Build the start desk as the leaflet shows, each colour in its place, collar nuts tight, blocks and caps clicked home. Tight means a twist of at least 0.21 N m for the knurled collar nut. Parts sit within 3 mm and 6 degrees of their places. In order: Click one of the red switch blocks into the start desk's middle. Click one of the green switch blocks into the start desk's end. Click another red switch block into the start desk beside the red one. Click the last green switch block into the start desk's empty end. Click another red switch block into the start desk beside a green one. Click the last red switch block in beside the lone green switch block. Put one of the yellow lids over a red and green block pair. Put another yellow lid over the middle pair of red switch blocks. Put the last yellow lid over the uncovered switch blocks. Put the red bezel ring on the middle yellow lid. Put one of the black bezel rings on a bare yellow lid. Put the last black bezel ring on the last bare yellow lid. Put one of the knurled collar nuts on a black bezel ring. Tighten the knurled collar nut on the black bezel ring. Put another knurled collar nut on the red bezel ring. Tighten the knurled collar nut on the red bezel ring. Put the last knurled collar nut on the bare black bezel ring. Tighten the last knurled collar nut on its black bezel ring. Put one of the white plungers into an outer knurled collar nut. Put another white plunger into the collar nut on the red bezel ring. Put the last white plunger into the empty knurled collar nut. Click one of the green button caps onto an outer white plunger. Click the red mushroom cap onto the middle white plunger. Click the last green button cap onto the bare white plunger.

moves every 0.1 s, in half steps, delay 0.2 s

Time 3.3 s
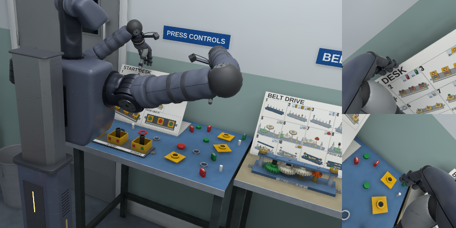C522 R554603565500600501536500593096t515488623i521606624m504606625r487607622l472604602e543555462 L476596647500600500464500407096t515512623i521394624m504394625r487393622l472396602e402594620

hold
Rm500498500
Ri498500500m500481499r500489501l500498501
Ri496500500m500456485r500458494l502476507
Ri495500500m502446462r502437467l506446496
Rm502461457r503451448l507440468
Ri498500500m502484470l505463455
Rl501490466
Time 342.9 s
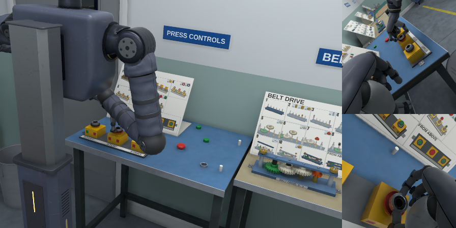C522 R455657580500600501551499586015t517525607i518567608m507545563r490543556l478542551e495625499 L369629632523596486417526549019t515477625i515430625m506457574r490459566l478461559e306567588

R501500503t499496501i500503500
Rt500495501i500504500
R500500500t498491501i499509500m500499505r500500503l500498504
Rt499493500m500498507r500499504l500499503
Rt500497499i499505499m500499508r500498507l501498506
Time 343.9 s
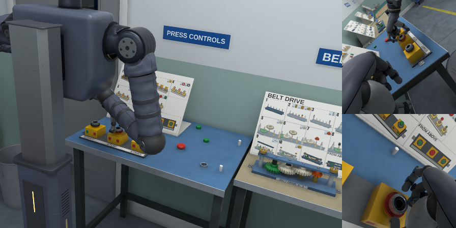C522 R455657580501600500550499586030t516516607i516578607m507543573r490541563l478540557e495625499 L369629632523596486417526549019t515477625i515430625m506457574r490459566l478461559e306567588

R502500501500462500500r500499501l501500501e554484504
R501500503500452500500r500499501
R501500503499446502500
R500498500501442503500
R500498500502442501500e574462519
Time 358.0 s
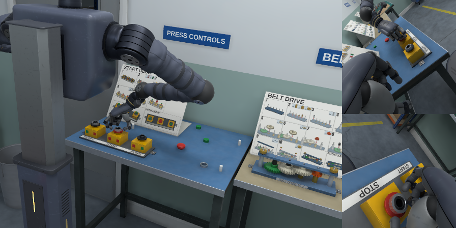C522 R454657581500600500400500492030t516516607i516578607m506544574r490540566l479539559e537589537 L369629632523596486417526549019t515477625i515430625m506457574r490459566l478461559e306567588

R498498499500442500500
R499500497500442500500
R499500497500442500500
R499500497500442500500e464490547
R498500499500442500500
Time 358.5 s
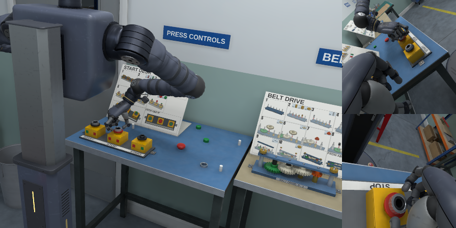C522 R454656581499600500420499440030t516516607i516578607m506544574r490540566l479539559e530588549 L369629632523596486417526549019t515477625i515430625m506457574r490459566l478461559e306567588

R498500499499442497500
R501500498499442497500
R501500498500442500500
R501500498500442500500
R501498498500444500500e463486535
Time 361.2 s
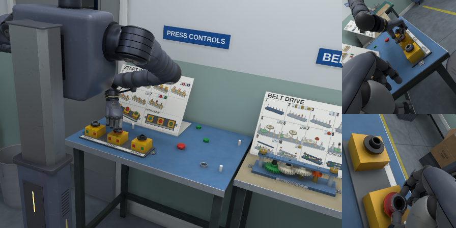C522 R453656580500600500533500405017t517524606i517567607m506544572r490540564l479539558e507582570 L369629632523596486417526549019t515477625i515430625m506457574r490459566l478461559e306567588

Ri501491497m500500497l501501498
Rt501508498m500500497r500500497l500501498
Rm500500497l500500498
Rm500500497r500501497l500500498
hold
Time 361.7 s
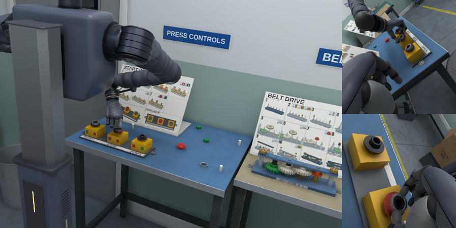C522 R453656580500600500533500405016t517525606i517567608m506544567r490540560l479540554e507582570 L369629632523596486417526549019t515477625i515430625m506457574r490459566l478461559e306567588

R501502498498510499500m500501497r500501498l500501498
R501502498498522499500
R501502498500534500500
R500502500500544500500r500501499l500501499
R500502500500548500500e525506482
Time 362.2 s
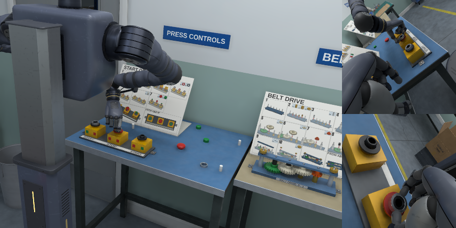C522 R453656580500600499522499402016t517525606i517567608m507545563r490541557l478541551e508583569 L369629632523596486417526549019t515477625i515430625m506457574r490459566l478461559e306567588

R500502500500548500500
R500502500500548500500r500502499
R500502500500550500500
R501502498499550502500
R501502498499548502500
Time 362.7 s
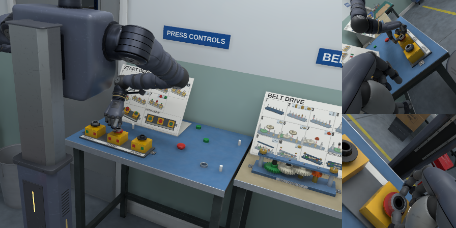C522 R453656581500600500478500402016t517525607i517567608m507545563r490543556l478542551e515585564 L369629632523596486417526549019t515477625i515430625m506457574r490459566l478461559e306567588

R500502500500548500500e532504474
R500502500500548500500
R500502500500548500500
R500502500500550500500
R500502500500550500500
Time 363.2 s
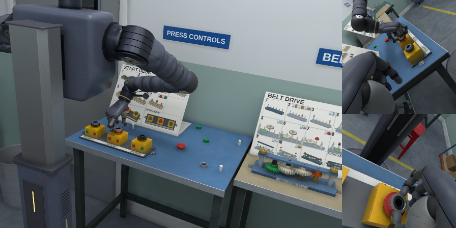C522 R453656581500600500437500422016t517525607i517567608m507545563r490543556l478542551e523586557 L369629632523596486417526549019t515477625i515430625m506457574r490459566l478461559e306567588

R500502500499548502500
R500502500501548503500
R500502500502548501500e528500465
R500502500500548500500
R500502500500548500500
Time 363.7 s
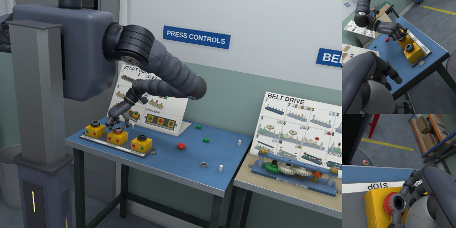C522 R454656581500600500409500458016t517525607i517567608m507545563r490543556l478542551e531588547 L369629632523596486417526549019t515477625i515430625m506457574r490459566l478461559e306567588

R500502500500548500500
R500502500500548500500
R500502500499550502500
R500502500501550503500
R500502500502548501500
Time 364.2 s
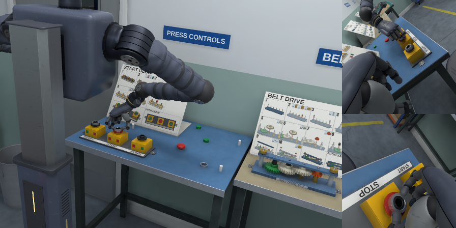C522 R454656581500600500400500502016t517525607i517567608m507545563r490543556l478542551e537589538 L369629632523596486417526549019t515477625i515430625m506457574r490459566l478461559e306567588

R500502500500548500500
R500502500500548500500
R500502500500548500500
R500502500500548500500
R500502500500550500500
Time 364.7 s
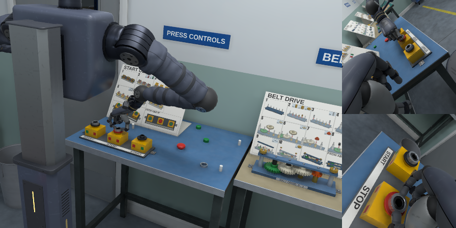C522 R455656581500600500411500546016t517525607i517567608m507545563r490543556l478542551e540592527 L369629632523596486417526549019t515477625i515430625m506457574r490459566l478461559e306567588

R500502500500550500500
R500502500500548500500
R500502500501548498500
R500502500501548498500
R500502500502548501500
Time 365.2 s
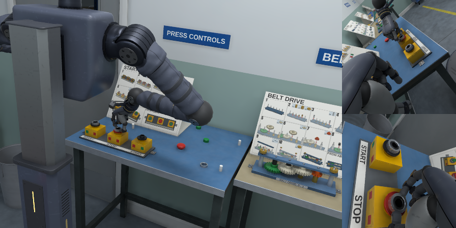C522 R455656581499600500440500580016t517525607i517567608m507545563r490543556l478542551e535602516 L369629632523596486417526549019t515477625i515430625m506457574r490459566l478461559e306567588

R500502500502550501500
R499502502501550498500
R499502502499548497500e452534484
R499502502500548500500
R499502502500550500500
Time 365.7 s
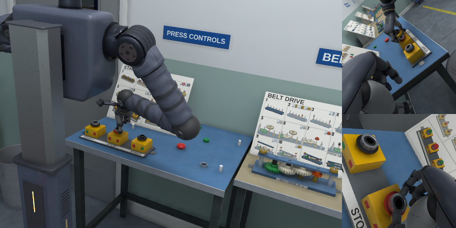C522 R455656580500600501482499598016t517525607i517567608m507545563r490543556l478542551e524612507 L369629632523596486417526549019t515477625i515430625m506457574r490459566l478461559e306567588

R500502500500550500500
R500502500501548498500
R500502500501548498500e442526499
R500502500500548500500
R499502502498540499500
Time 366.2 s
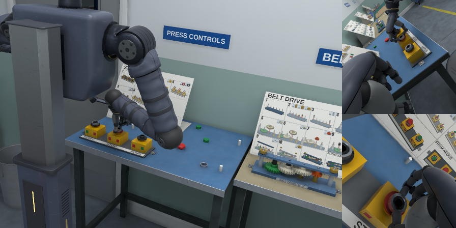C522 R455657580500600501527499596016t516525607i517567608m507545563r490543556l478542551e510620502 L369629632523596486417526549019t515477625i515430625m506457574r490459566l478461559e306567588

R499502502498528499500
R499502502500514500500
hold
hold
Rt501504498i501496498
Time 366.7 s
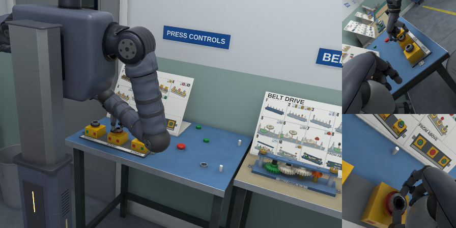C522 R455657580500600501551500586016t516525607i517567608m507545563r490543556l478542551e499624502 L369629632523596486417526549019t515477625i515430625m506457574r490459566l478461559e306567588

Rt499500500i500499500
Rt500498500i500501500
Rt500497500i500503500
Rt500496500i500504500
Rt500493501i499509500m500499503r500499502l500499501
Rt500493501m500499507r500496504l501497503
Rt500496500m500498507r500499505l500499504
Rm500500506r500499503l500499503
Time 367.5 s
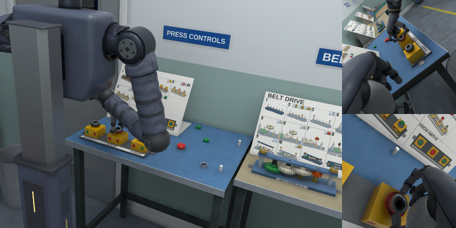C522 R455657580500600500551500586024t516520607i517573608m507545563r490543556l478542551e499624502 L369629632523596486417526549019t515477625i515430625m506457574r490459566l478461559e306567588

Rm500500505r499501504l500499505
R500500500500498500500
R500500500500490500500r500501503l501500504
R500498500500478500500r500500502
R500498500500468500500
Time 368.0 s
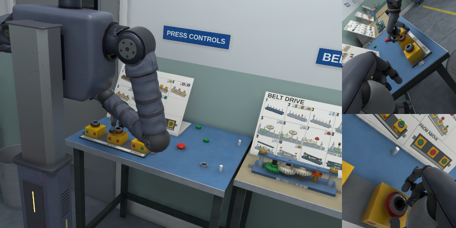C522 R455657580500600500550500586030t516516607i516578608m507543573r490541563l478539558e499624502 L369629632523596486417526549019t515477625i515430625m506457574r490459566l478461559e306567588

R500500500500458500500r500499501e556478505
R500500500500448500500
R502500501500442500500r500499501
R500500500500442500500
R499500502499442502500
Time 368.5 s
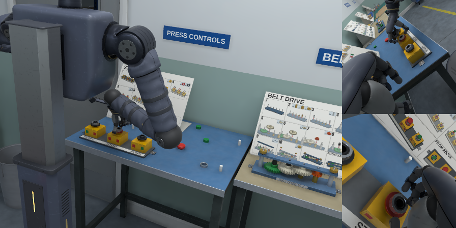C522 R455657580501600500519500598030t516516607i516578608m507543574r490541565l479539560e511619503 L369629632523596486417526549019t515477625i515430625m506457574r490459566l478461559e306567588

R499500502501442503500e566456526
R501500503501442503500
R502500501499442502500
R500500500499442502500
R497500501500442500500
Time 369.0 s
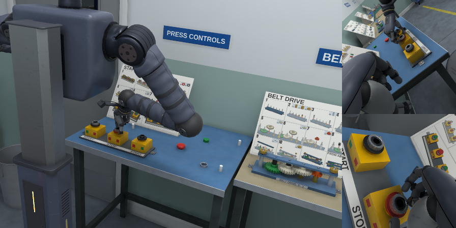C522 R455657581500600501464499593030t516516607i516578608m507543574r490540566l479539560e528609509 L369629632523596486417526549019t515477625i515430625m506457574r490459566l478461559e306567588

R499500502500442500500
R499500502499442502500
R499500502499442502500
R499500502499442502500
R497500501499440502500
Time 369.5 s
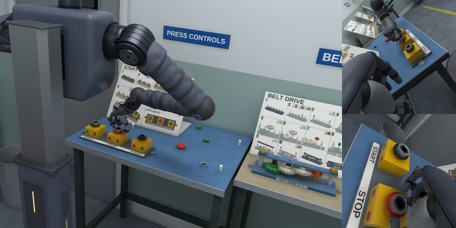C522 R454657581500600501420500560030t516516607i516578608m507543574r490540566l479539560e538597521 L369629632523596486417526549019t515477625i515430625m506457574r490459566l478461559e306567588

R498498499500440500500
R498498499498442499500
R498500499498442499500
R497500501500442500500
R498500499500442500500
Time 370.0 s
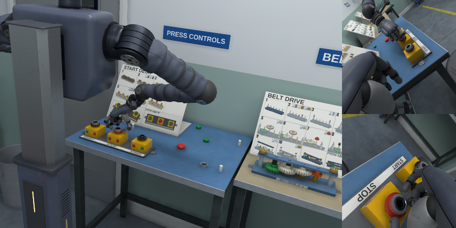C522 R454657581500600500400500509030t516516607i516578608m507543574r490540566l479539560e539587536 L369629632523596486417526549019t515477625i515430625m506457574r490459566l478461559e306567588

R498500499500442500500
R498500499500442500500
R500500500498442499500
R501500498498442499500
R501500498500442500500e465490545
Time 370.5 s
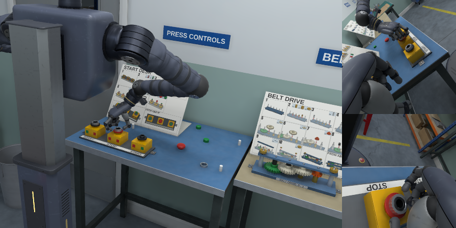C522 R453657581500600500411500455030t516516607i516578608m507543574r490540566l479539560e532587548 L369629632523596486417526549019t515477625i515430625m506457574r490459566l478461559e306567588

R501500498500442500500
R498498499500442500500
R499500497500442500500
R501500498501442498500
R501500498501442498500
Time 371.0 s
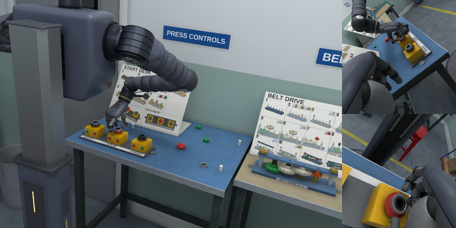C522 R453657581499600500449499414030t516516607i516578608m507543574r490540566l479539560e522585559 L369629632523596486417526549019t515477625i515430625m506457574r490459566l478461559e306567588

R500498500498442499500e460486533
R501500498498442499500
R501500498501446498500
R499500497500454500500
R500500500500464500500
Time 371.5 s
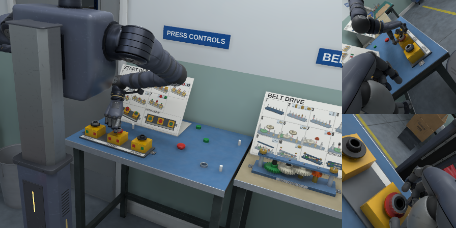C522 R454657580500600499502499400030t516516607i516578608m507543574r490540566l479539560e512582568 L369629632523596486417526549019t515477625i515430625m506457574r490459566l478461559e306567588

R502500501500476500500
R500500500500486500500
hold
hold
hold
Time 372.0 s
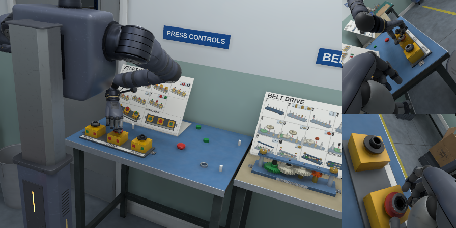C522 R453657580500600499532499405030t516516607i516578608m507543574r490540566l479539560e507581571 L369629632523596486417526549019t515477625i515430625m506457574r490459566l478461559e306567588

Rt501505500i501495500
hold
Ri500495499
Rt500503499i500495499
Rt500503499i500495500
Ri500495501
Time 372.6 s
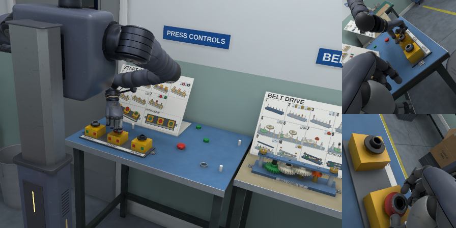C522 R453657580500600499532499405022t517520607i517572607m507543574r490540566l479539560e507581571 L369629632523596486417526549019t515477625i515430625m506457574r490459566l478461559e306567588

Rt500502500i500495500
Rt501503500i500501500
Rt500502499i501496498
Rt501510497i502489495m500500498r500500498l500500498
Rt501517494i503482491m500500497r500500497
R500498500t502518493i504481490m500500497r500500497l501500497
Ri504481491m500500497r500500497
R502500501501504498500t501513495i502485493m500500497r500500497l501501497
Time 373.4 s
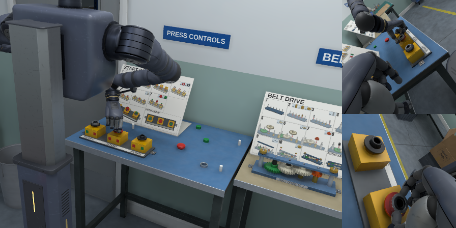C522 R453657580500600499532499405016t517524606i517567607m507543572r490540564l479539558e507581571 L369629632523596486417526549019t515477625i515430625m506457574r490459566l478461559e306567588

R504500500501512498500t501511496i497488495m500500497r500500497
R504500502500522500500t502513495i498486493m500500497r500501497l500500498
R502500501499530502500t502511496i501487495m500500497r500501497l500500498e517502493
R500500500500536500500t502508497i502489496m500500497l500500498
R500500500500538500500t501510496i502487495m500500497r500501498l500501498
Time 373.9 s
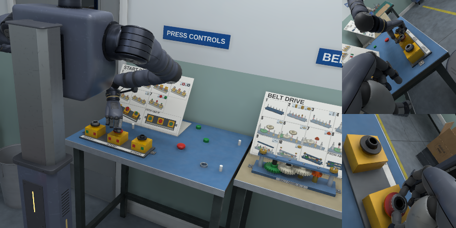C522 R454657580500600500524500403015t517525607i517567608m507543567r490541560l479540554e508581570 L369629632523596486417526549019t515477625i515430625m506457574r490459566l478461559e306567588

R502500501500540500500t501513495i502486493m500501498r500501498
R502500501500540500500t501512495m500501498l500501499
R500500500500538500500t501509496i502489495m500501499r500501499l500501499
R500500500502538501500t501511495i502487494
R500500500502538501500t501514494i503485492
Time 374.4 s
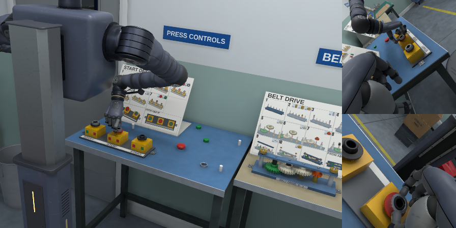C522 R453657580500600499488499401016t517525607i517567608m507544563r490542556l478541552e514583566 L369629632523596486417526549019t515477625i515430625m506457574r490459566l478461559e306567588

R500500500500538500500t500509496i502489495r499501499e526500480
R500500500500538500500
R500500500500538500500
R500500500500538500500
R500500500502538501500
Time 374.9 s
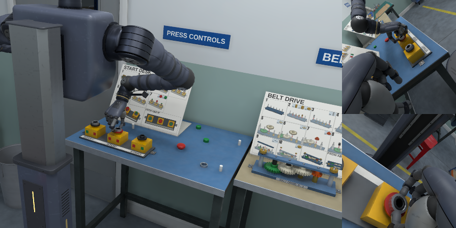C522 R453657581500600500453500412016t517525607i517567608m507545563r490543555l478542551e521584560 L369629632523596486417526549019t515477625i515430625m506457574r490459566l478461559e306567588

R500500500502538501500
R500500500500538500500
R500500500500538500500
R500500500500538500500t500508496e523498474
R500500500500538500500t500509496
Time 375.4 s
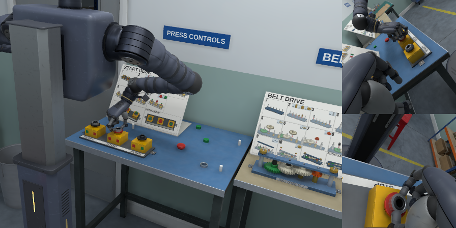C522 R454657581500600500425500434016t517525607i517567608m507545563r489543555l478542551e528586553 L369629632523596486417526549019t515477625i515430625m506457574r490459566l478461559e306567588

R500500500502538501500
R500500500502538501500
R500500500500538500500
R500502500500538500500t501512495i503487494
R500502500500538500500t500511495i502488494
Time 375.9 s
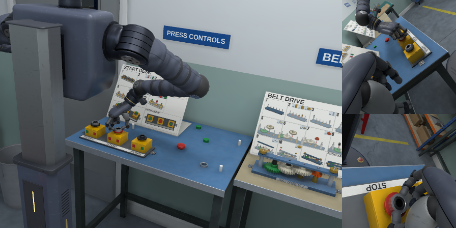C522 R454657581500600500406500466016t517525607i517567608m507545563r489543555l478542551e534586545 L369629632523596486417526549019t515477625i515430625m506457574r490459566l478461559e306567588

R501502498500538500500t500510496i502489495e518498475
R500502500500538500500t501512495i502487494
R500502500500538500500t501514494i503485493
R498502499500538500500t501516493i503483492
R498502499500538500500t501518492i503481490
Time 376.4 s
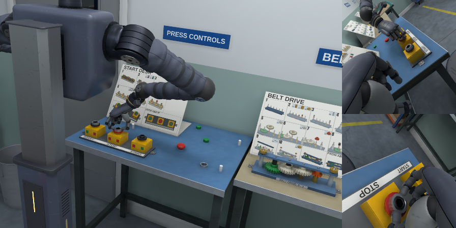C522 R454657581500600500400500502016t517525607i518567608m507545563r489543555l478542551e538587538 L370629632523596486417526549019t515477625i515430625m506457574r490459566l478461559e306567588

R498502499500538500500t501520491i503480489
R498502499500538500500
R500502500501538498500
R498500499501538498500
R499500497500538500500
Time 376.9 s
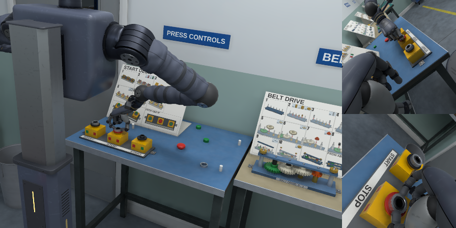C522 R454657581499600500407499538016t517525607i518567608m507545563r489543555l478542551e540590530 L370629632523596486417526549019t515477625i515430625m506457574r490459566l478461559e306567588

R499500497500538500500
R498500499501538498500
R498500499501534498500
R498500499500526500500
R498500499500518500500
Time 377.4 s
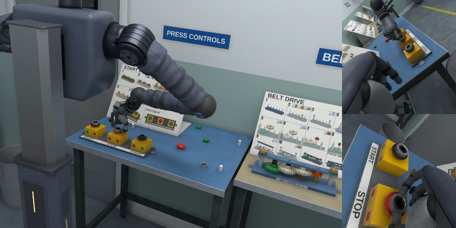C522 R455657581499600500427500568016t516525607i518567608m507545563r489543555l478542551e538597520 L370629632523596486417526549019t515477625i515430625m506457574r490459566l478461559e306567588

hold
hold
R497500501501508498500
R499500502500518500500
R500500500500522500500
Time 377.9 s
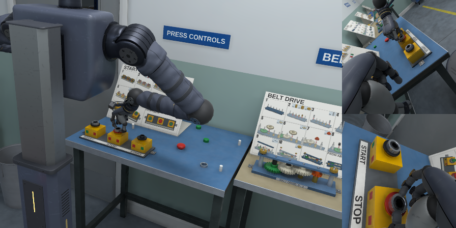C522 R455657581499600500437499578016t516525607i518567609m507545563r489543555l478542551e536601516 L370629632523596486417526549019t515477625i515430625m506457574r490459566l478461559e306567588

R500500500501522498500
R499500502501514498500
hold
hold
Rt504520491
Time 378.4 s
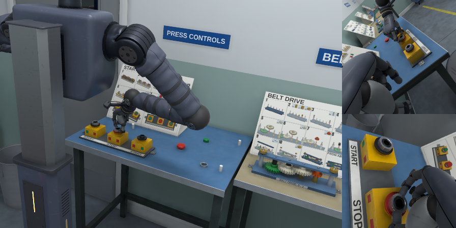C522 R455657581500600501451499587016t516525607i518567609m507545563r489543555l478542551e532605513 L369629632523596486417526549019t515477625i515430625m506457574r490459566l478461559e306567588

R499500502498502499500
R499500502500510500500
R498500499500518500500
R498502499500522500500
R497502501500520500500
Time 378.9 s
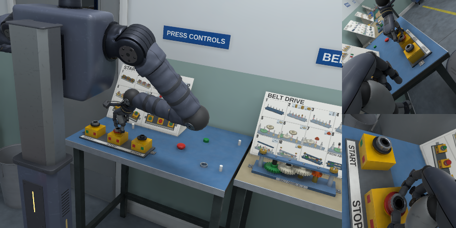C522 R455657581499600501454499589016t518525607i518567608m507545563r489543555l478542551e532605512 L370629632523596486417526549019t515477625i515430625m506457574r490459566l478461559e306567588

R497502501501512498500
hold
R497502501498502499500
hold
hold
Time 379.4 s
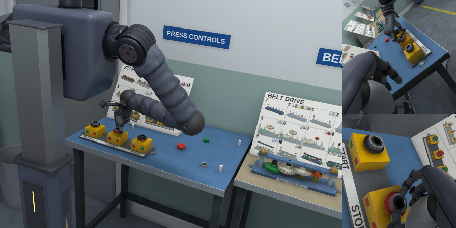C522 R455657581500600501467499594016t517525607i518567608m507545563r489543555l478542551e528609509 L370629632523596486417526549019t515477625i515430625m506457574r490459566l478461559e306567588

R497502501500510500500
R497502501500520500500
R498500499500522500500e480516494
R498500499500520500500
R498500499499514497500
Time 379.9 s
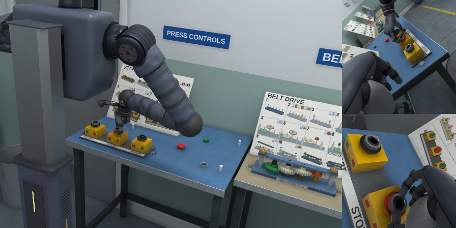C522 R455657581499600501474499597016t517525607i518567608m507545563r489543555l478542551e526610508 L370629632523596486417526549019t515477625i515430625m506457574r490459566l478461559e306567588

hold
hold
R499500502500510500500
R499500502500520500500
R499500502500522500500
